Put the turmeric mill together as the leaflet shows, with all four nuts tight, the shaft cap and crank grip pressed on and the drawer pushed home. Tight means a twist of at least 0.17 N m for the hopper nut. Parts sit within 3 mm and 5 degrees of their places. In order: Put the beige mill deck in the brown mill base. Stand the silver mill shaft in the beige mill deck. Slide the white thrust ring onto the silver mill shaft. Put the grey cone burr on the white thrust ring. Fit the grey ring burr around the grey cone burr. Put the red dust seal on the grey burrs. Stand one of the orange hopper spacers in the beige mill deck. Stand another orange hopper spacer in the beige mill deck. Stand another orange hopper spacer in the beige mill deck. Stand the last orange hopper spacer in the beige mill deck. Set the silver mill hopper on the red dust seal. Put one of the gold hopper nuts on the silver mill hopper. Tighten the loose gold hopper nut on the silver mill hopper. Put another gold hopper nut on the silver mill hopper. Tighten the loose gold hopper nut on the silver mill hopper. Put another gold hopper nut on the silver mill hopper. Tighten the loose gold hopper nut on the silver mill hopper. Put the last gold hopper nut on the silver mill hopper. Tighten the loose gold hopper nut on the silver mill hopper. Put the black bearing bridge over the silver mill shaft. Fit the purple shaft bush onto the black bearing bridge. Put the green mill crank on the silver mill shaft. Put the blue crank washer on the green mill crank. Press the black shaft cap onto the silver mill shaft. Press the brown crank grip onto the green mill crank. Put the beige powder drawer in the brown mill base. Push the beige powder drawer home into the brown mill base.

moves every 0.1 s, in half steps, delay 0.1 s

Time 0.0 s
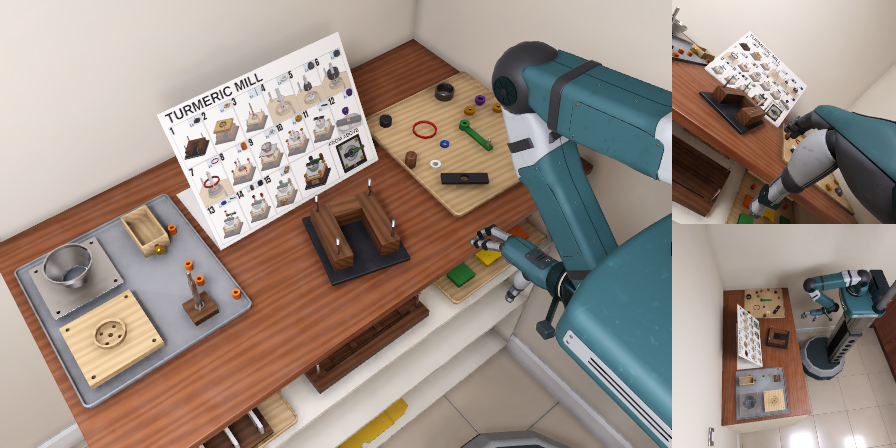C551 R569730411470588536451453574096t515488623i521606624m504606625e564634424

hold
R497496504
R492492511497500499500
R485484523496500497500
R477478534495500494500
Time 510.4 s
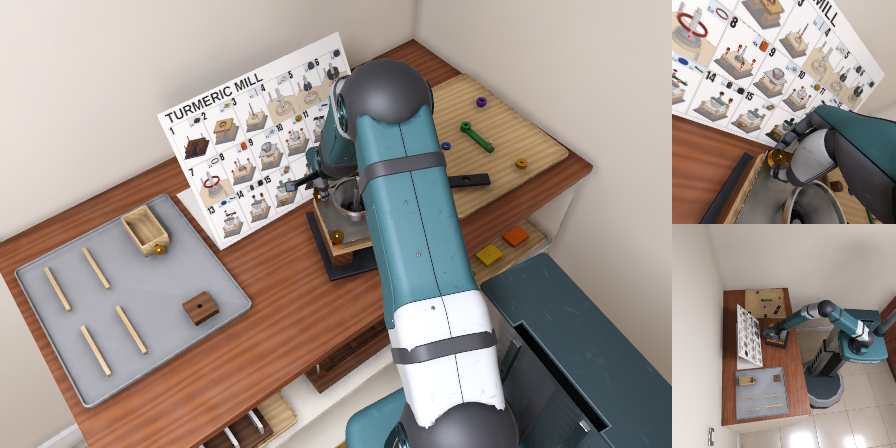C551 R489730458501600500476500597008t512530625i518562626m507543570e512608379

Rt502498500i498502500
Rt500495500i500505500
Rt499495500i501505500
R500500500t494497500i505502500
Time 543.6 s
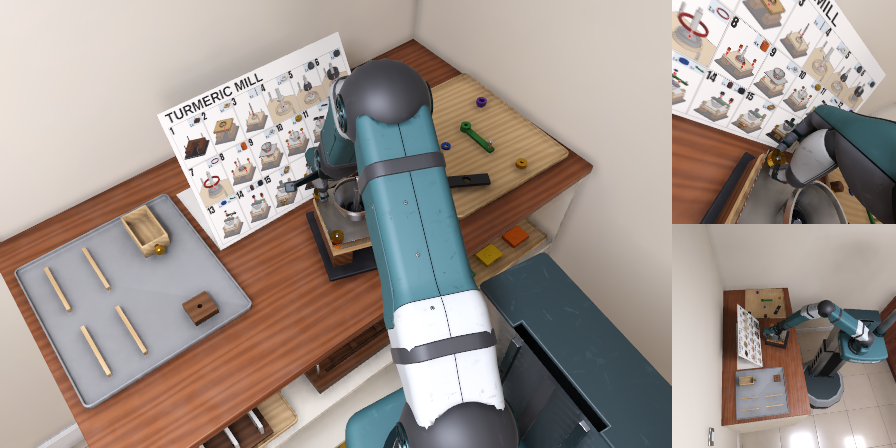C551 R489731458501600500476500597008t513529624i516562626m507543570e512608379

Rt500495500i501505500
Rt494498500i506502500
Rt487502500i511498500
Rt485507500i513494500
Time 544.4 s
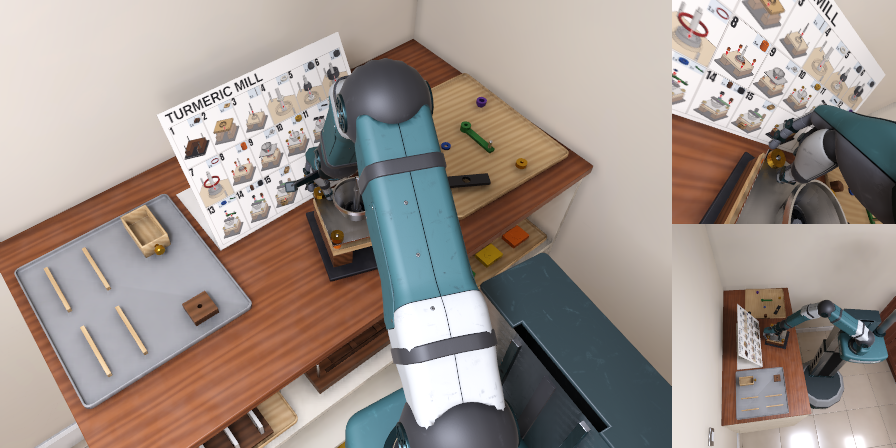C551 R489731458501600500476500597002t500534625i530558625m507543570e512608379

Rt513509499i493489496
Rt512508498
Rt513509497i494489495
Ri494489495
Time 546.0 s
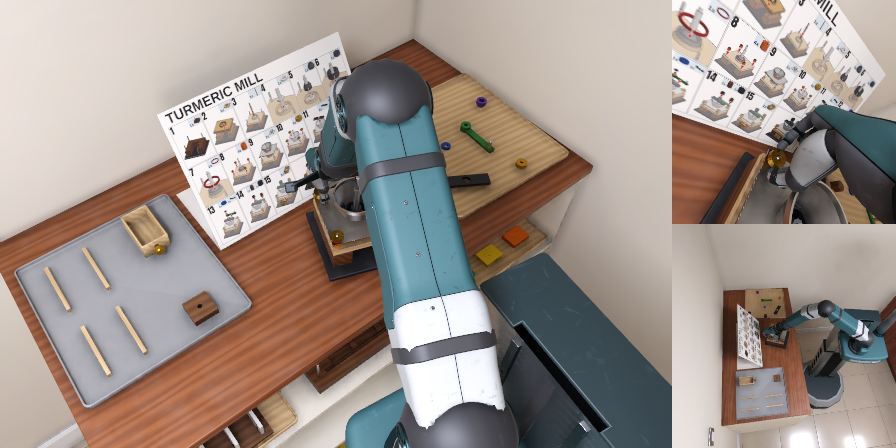C551 R489731458501600500476500597015t508525624i522567625m507543570e512608379

Rt495509500i505491499
Rt504512499i497488498
Rt511515498i492485496
Rt514509499
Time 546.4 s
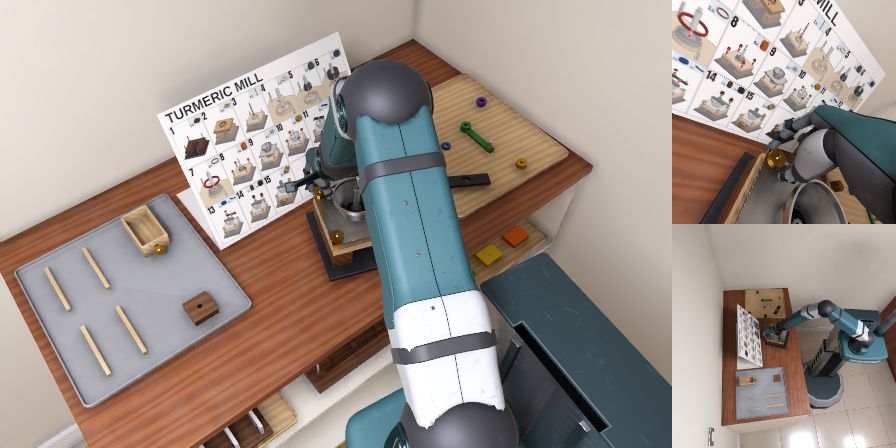C551 R489731458501600500476500597000t501536624i529557625m507543570e512608379

Ri494489496
Rt513508499
Rt513509498i494489495
Rt514509497i494489495
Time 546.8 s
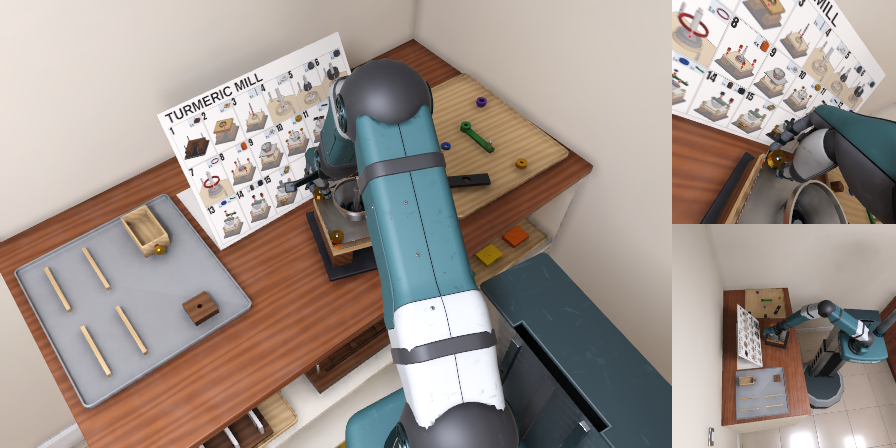C551 R489731458500600500476500597001t502535624i527558626m507543570e512608379

Rt515510496i493488494
Rt516511496
Ri495487495
Rt515512496
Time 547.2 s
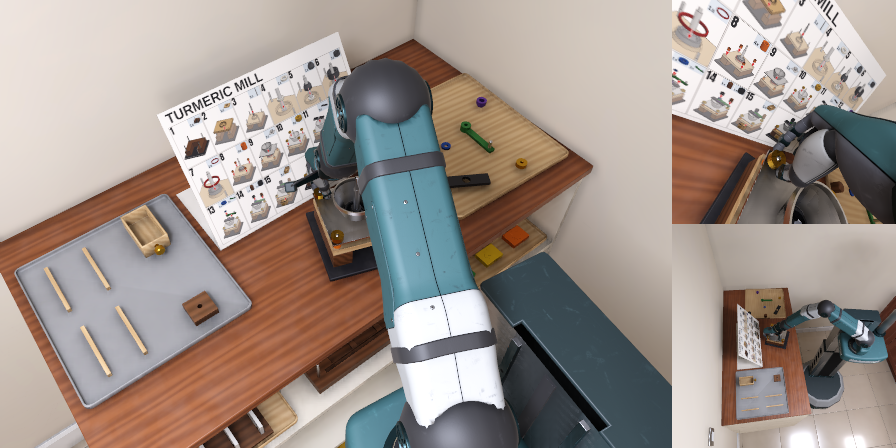C551 R489731459500600500476500597003t504534623i520561625m507543570e512608379

Rt512511497
Rt511505499i499493497
Rt511495501i499502499
Rt510491502i499506500
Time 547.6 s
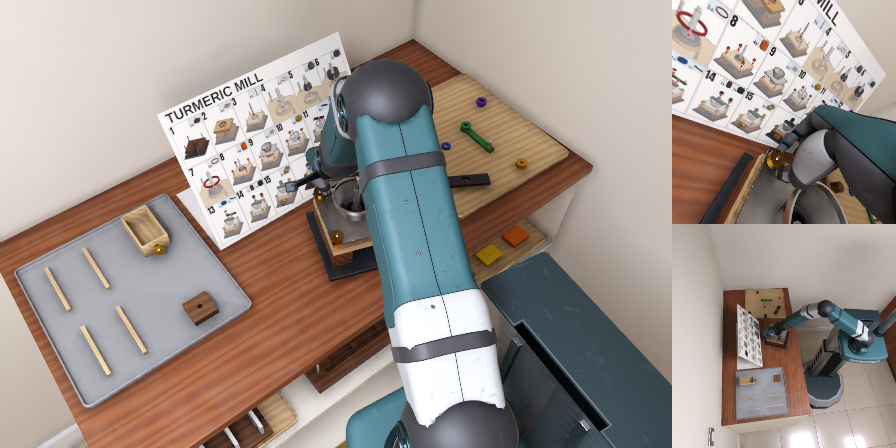C551 R489731459501600500476500597005t505533622i516562625m507543570e512608379

hold
hold
hold
hold
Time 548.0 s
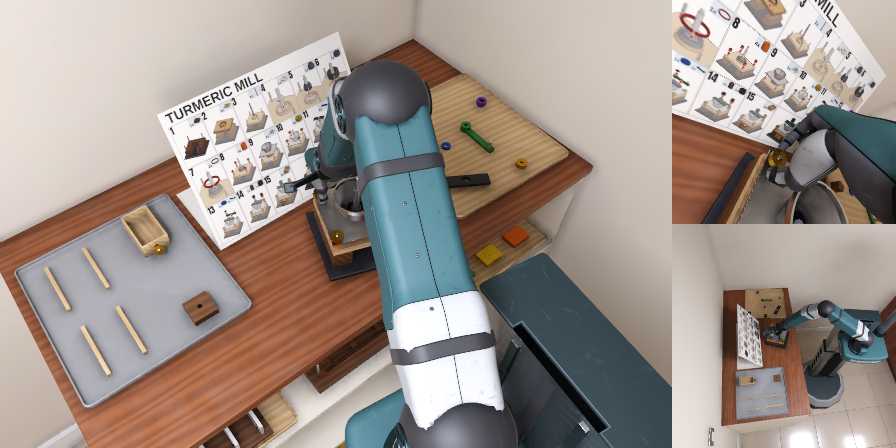C551 R489731458501600500476500597016t514524624i516567625m507543570e512608379

hold
Rt501501500i500501500m499500502
Rm499499503
Rt501499500i500503500m500500502
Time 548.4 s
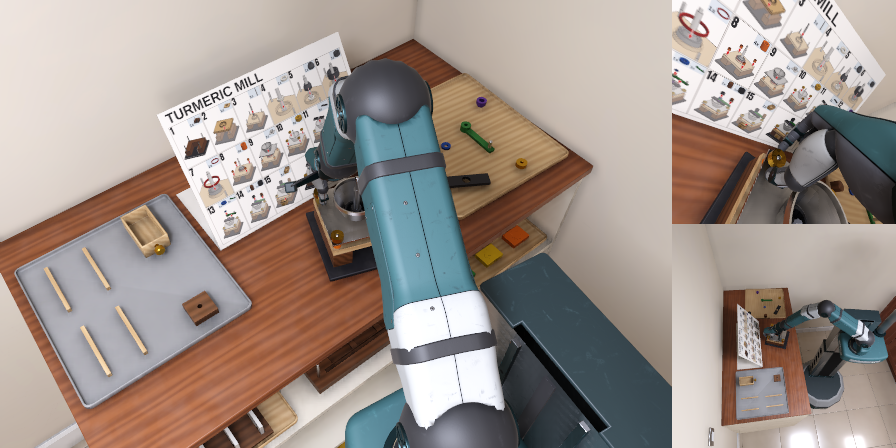C551 R489731458501600500476500597016t515524624i516568625m506543571e512608379

R500498500t500498500m500500502
R500494500
R497486499
R495478498t500498500i499503500
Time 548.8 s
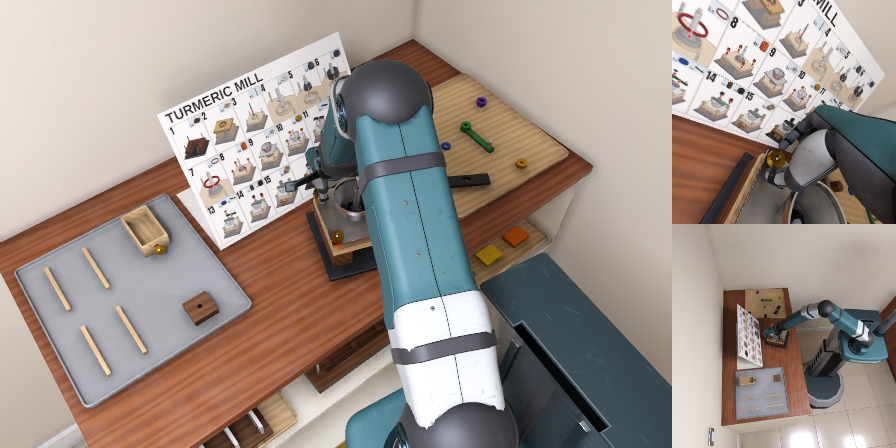C551 R489730458501600500476500597019t515523624i516570625m506543574e512607379

R492468497t500495500i499505500
R491460495500498500500t500498500i499502500
R491460495t500487500i500512500
R494466496t500478500i500522500
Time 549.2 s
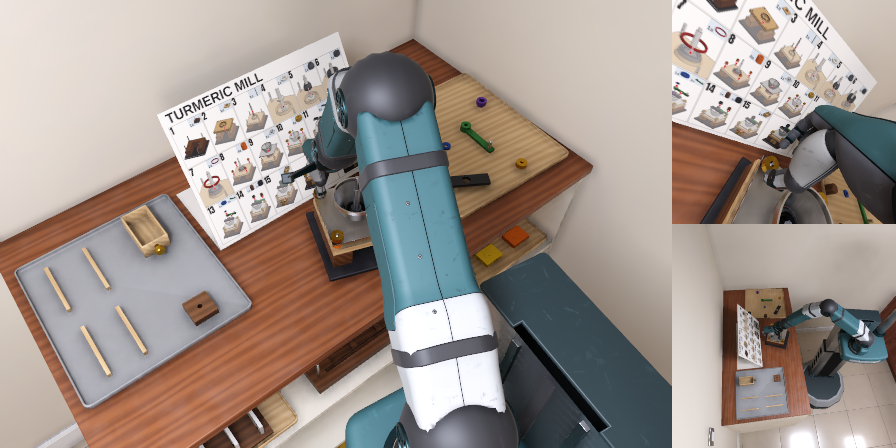C551 R487723458500600501475500597024t515520624i515574625m506543574e512602375

R496480497
hold
R500498500
hold
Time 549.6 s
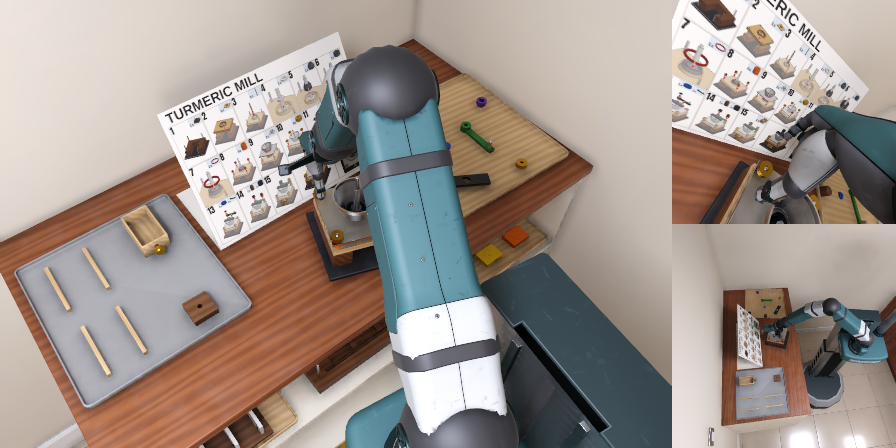C551 R487719457500600500475500597055t515499624i515595626m506543574e512600374

R500500500
Rt500499500i501501500m500500502
Rt500497500i503504500m499502515
Rt500493500i506507500m498520539
Rt501492499i506507499m499544547
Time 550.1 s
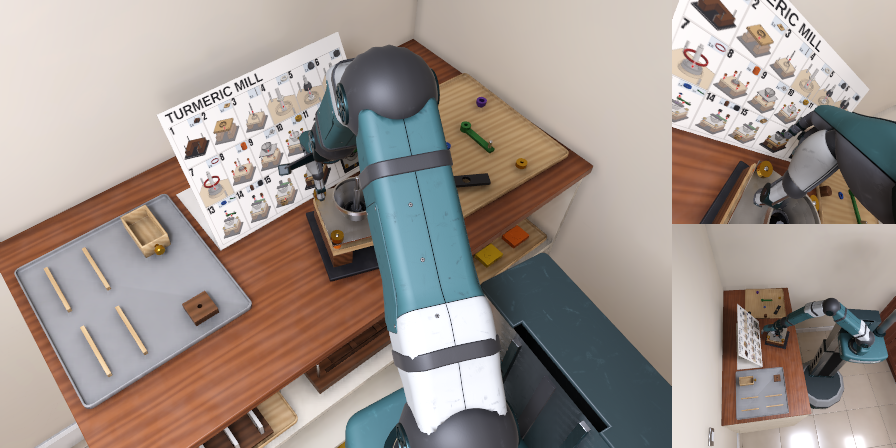C551 R487719457500600500475500597060t515496624i517598625m506543582e512600374

Rt501493499i506506499m501554535
Rm502542514
Rm502526502
Rm501513500
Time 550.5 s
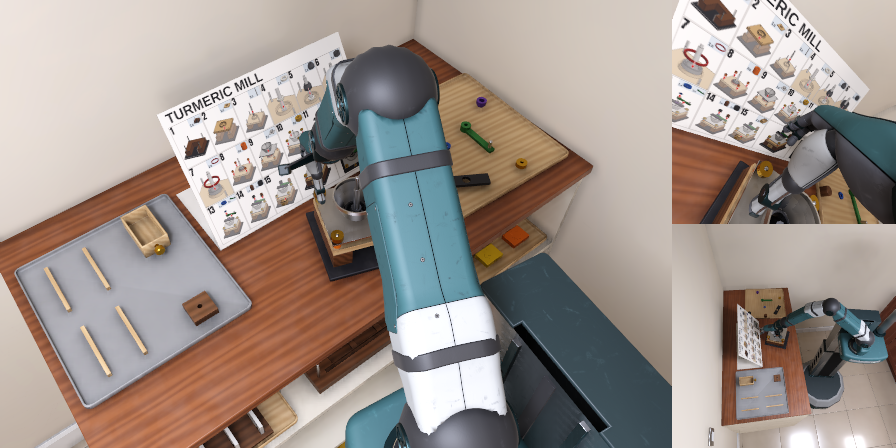C551 R487719457500600500475500597096t516488623i523606624m506597625e512600374

Rt500502501i500498501m500497500
R500500500500498500500t500514501i500488501m500488500
R500500500501496497500t500516501m500489500
R500502500502492495500t500512501i500488500m500488500
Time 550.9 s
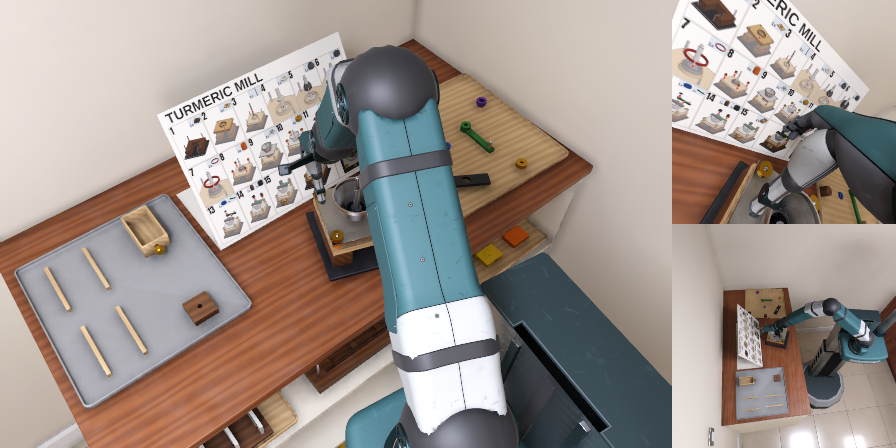C551 R487719457501600500474500597089t515493624i523598626m506596625e512600374

R500504500502490495500t500507501i500489500m500488500
R500506500503488492500t500502499i500488500m500488500
R502508499504486489500t500501498i500488500m500488500
R502510499505486491500t500505499i500489500m500488500
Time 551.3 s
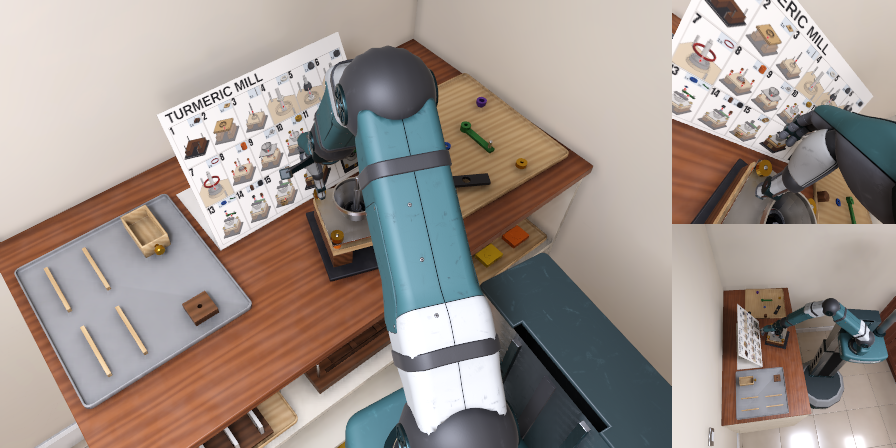C551 R487720458506600502467500594064t516504625i523584626m506582626e512601375

R503510501503490492500t500509500i500489500m500495500
R503510501502492495500t499510500i500495500m500494500
R503510501502494495500t500510500i500495500
R503512501502494495500t500510500
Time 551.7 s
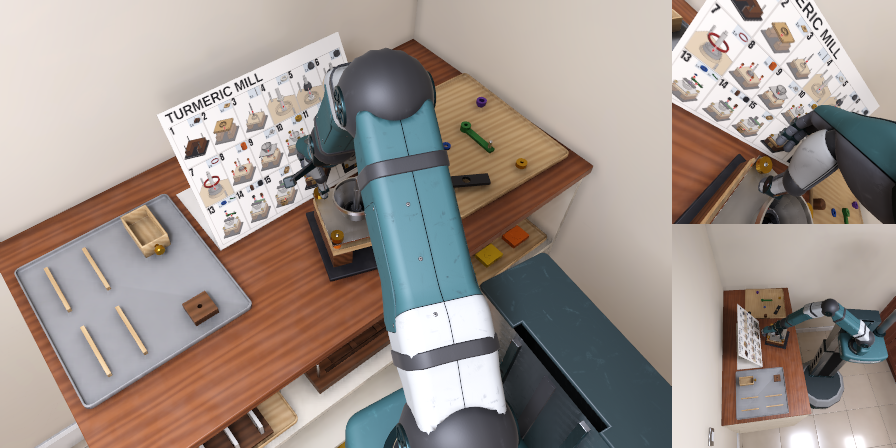C551 R488722458511599505460500592045t515513625i523573626m506573626e511602376

R504512500t500501500i500497500m500498500
R504510500t500501500i500499500m500500499
R503510501502498499500t500503499i500499499m500499499
R503510501t500510498i500496499m500496499
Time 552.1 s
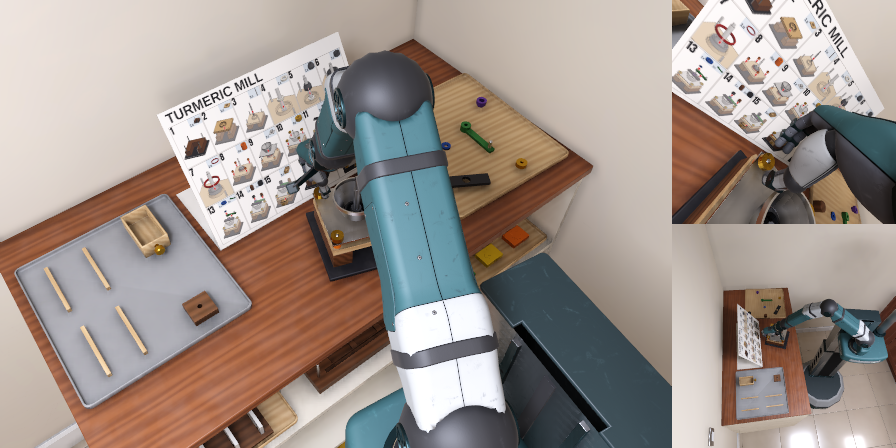C551 R489725458513599506458500591038t515517625i523571626m506571625e511604377

R503510501t500502500i501500500m500500501
R501512502t500506499i500498500m500498500
R500512500t500499501i500503501m500503501
R500512500m500502500
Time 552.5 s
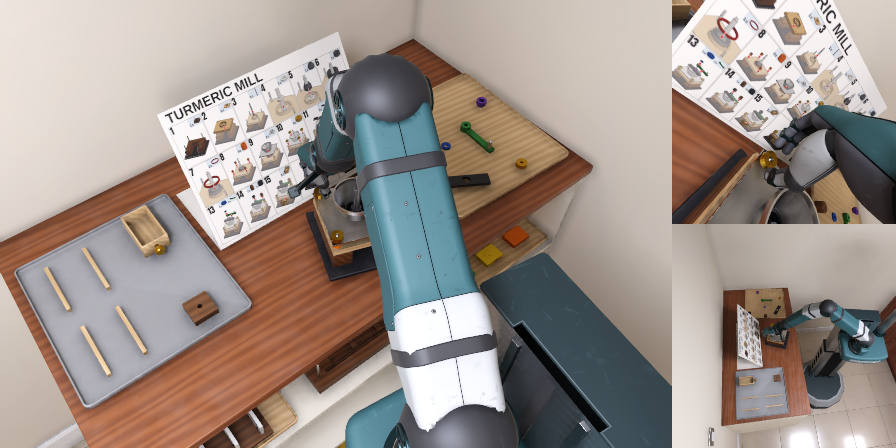C551 R489727458513599507457500590030t515524624i524569625m506569625e511605378

R500510500
R500510500
R500510500
R500510500
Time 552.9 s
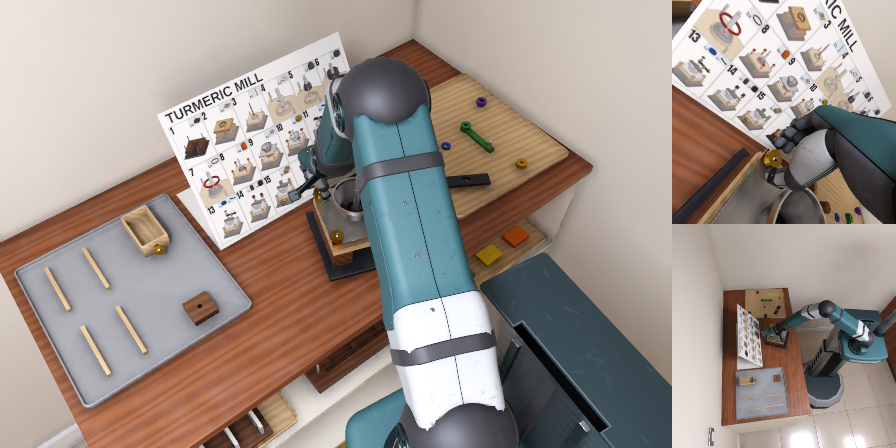C551 R489729458513599507457500590033t515523625i524571626m506571625e511607379

hold
R501502497
hold
R500500500
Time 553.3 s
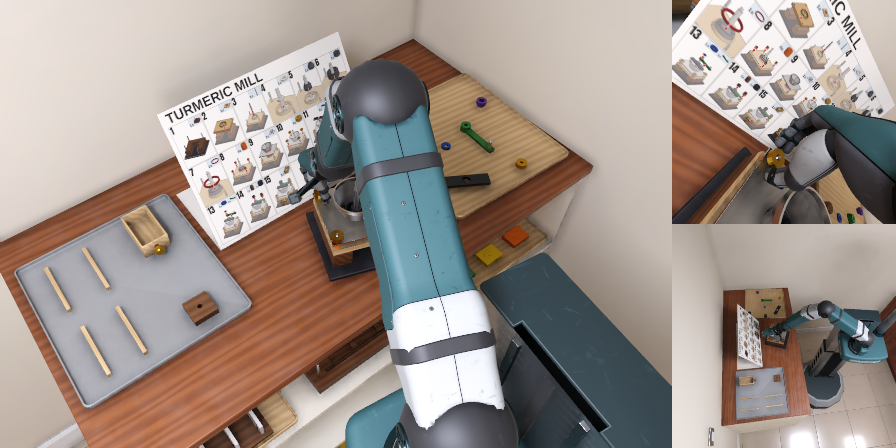C551 R489731458513599507457500590033t515523625i524571626m506571625e511607379

hold
hold
Rt500504500i500496500m500498500
Rt500506500i500494500m500495500
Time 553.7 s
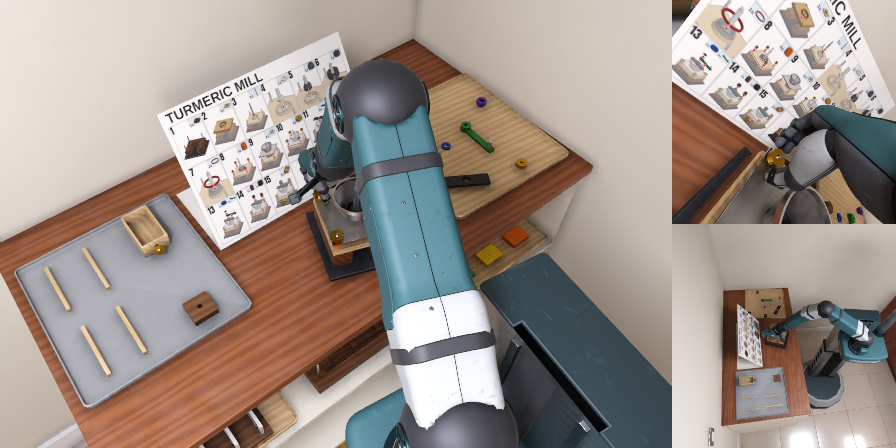C551 R489731458513599507457500590032t515523625i524571626m506571625e511608379

Rt500506500i500494500
Rt500505500i500494500m500495500
Rt500505500i500494500m500495500
Rt500500499i500493500m500495500
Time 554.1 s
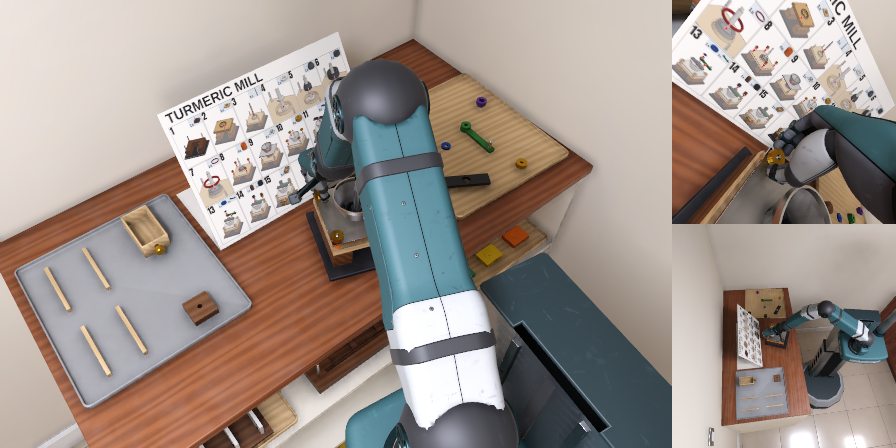C551 R489731458513599507457500590021t515529625i524564626m506565625e511608379

Ri500499499m500495500
Rm500495500
Rm500497500
Rt500506499i499493499m500498499
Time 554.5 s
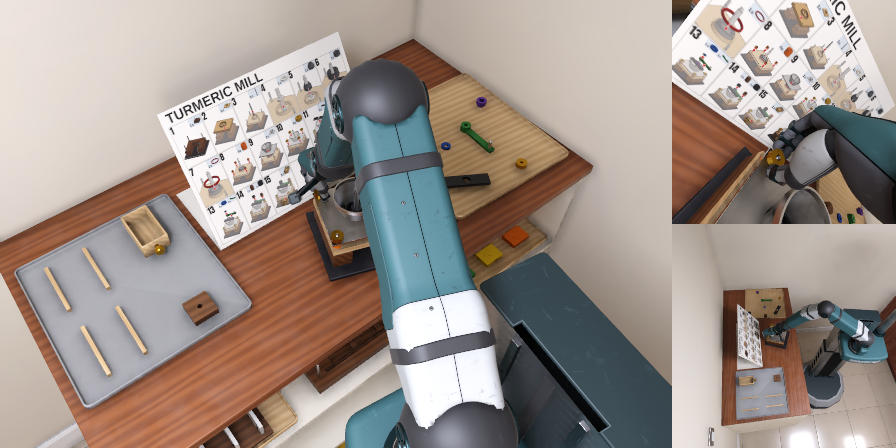C551 R489731458513599507457500590020t515527624i524564625m506561626e511608379

Rt501511498i499490498m500496497
Rt501512497i499489498m500495497
Rt501513497m499494497
Rt501515496i498489497m499494497
Rt502523492i497485495m499490495
Rt503526491i497484494m500488495
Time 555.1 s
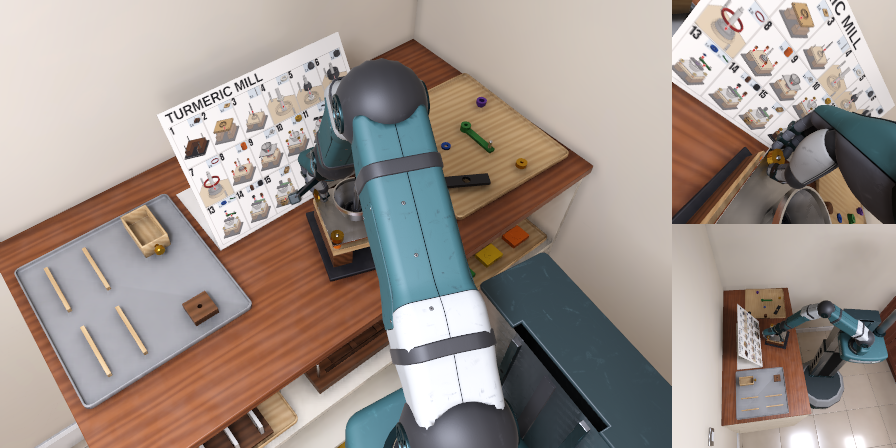C551 R489731458513599507457500590015t514530624i525561626m506560625e511608379

Ri496483494
Rm499488495
R502500499498502501500t504526490
R502500499496506504500i497483494
R504500500496512506500
R505500502495514509500
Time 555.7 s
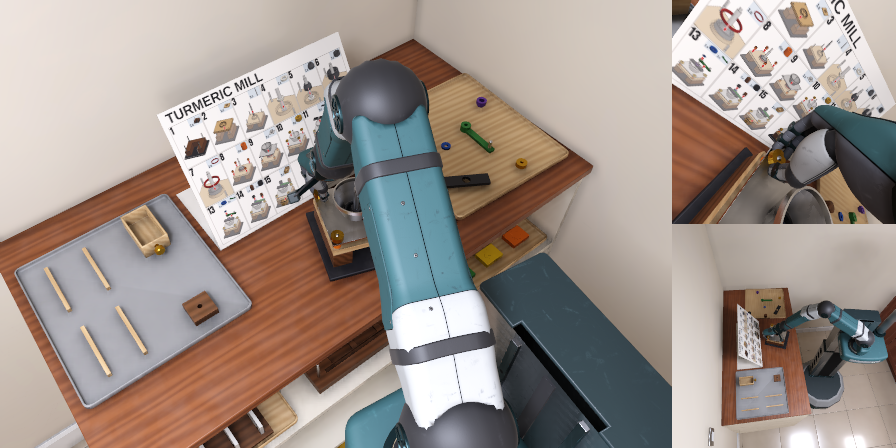C551 R489731458512599505460500592015t513530624i524561626m505560625e511608379

R505500502496516511500
R505500502496518511500
R507500501495518513500
R507500501495520513500t507526490m501487494
